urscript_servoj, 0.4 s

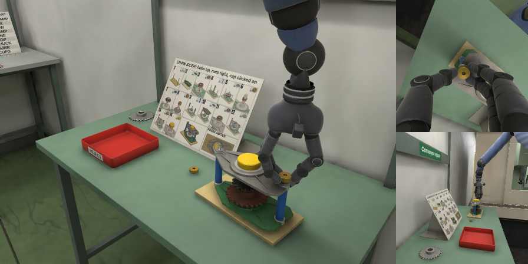R joints 23 133 -79 114 -33 19 6, 157 -874 157, 0 1 -100, 16 99 0, 17, tips 0 -20 176, 15 21 178, -15 18 178. Torso joints 703. Base. Camera -477 -731 562, 90 8 -44, 9 -100 0
servoj([0.3990, 2.3226, -1.3766, 1.9952, -0.5736, 0.3374, 0.1045])
rq_move(227)
set_thumb([0.000, -0.020, 0.176])
set_index([0.015, 0.021, 0.178])
set_middle([-0.015, 0.018, 0.178])
set_torso([0.703])
set_base([0.000, 0.000, 0.0000])

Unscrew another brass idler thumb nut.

servoj([0.2726, 2.3426, -1.3718, 2.0032, -0.4382, 0.3497, -0.6594])
rq_move(251)
set_thumb([0.000, 0.000, 0.168])
set_index([0.015, 0.005, 0.172])
set_middle([-0.015, 0.004, 0.172])
set_base([0.000, 0.000, -0.0002])
